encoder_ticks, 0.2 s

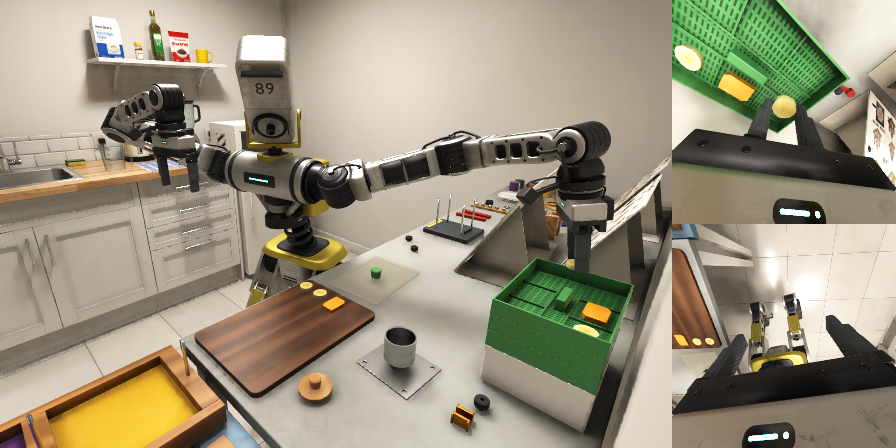R joints 122 37 -78 118 -51 103 -92, 281 -111 262, 0 0 -100, 0 -100 0, 110. L joints 54 121 -54 60 -85 95 -129, 89 760 204, -5 18 -98, -97 -26 0, 32. Torso joints 351. Base. Camera 809 716 486, -78 -51 -35, -55 83 0
3439,2474,1161,3394,1463,3225,1006,110,2662,3420,1435,2736,1080,3131,578,32,351,0,0,2048

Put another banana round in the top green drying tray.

3439,2474,1161,3393,1464,3226,1006,110,2594,3357,1498,2590,1059,3124,489,27,351,0,0,2048
